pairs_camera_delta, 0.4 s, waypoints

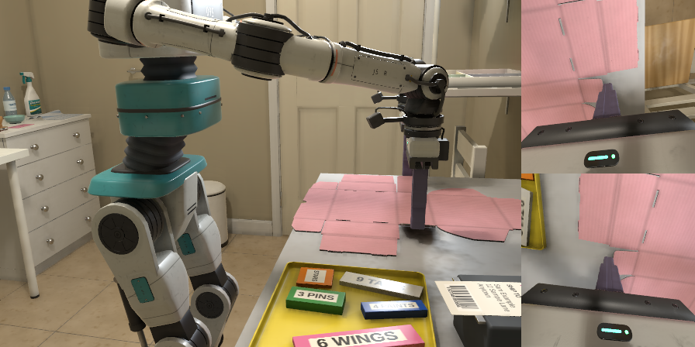R 297 91 867, 4 97 25, 25 -25 94, 0. L 389 -5 1218, 4 96 27, 25 -27 93, 0. Base. Camera 361, -4 -97 -26

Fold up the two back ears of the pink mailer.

R: position x=+7 y=-29 z=+23 rotation rx=+4.8 ry=-0.2 rz=-1.2 | L: position x=-8 y=-13 z=-34 rotation rx=-0.6 ry=+0.1 rz=+0.2 grip=+1 | base forward=+0 left=+0 turn_left=+0.0
